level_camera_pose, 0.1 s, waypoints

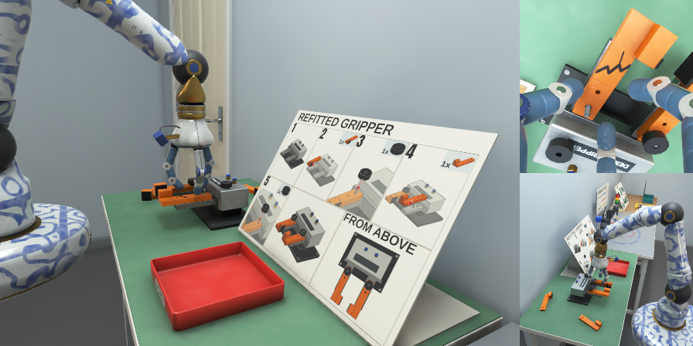R -145 218 744, 0 100 0, -46 0 89, 44, tips 0 -31 146, 26 15 146, -26 15 146. Base. Camera 1165, 1 24 97, 100 -2 0
R464554436500600500454500589044t500500500i500500500m500500500 B500500500

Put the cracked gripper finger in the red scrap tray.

R464559436500600500454500589048t500499500i501501500m498501500
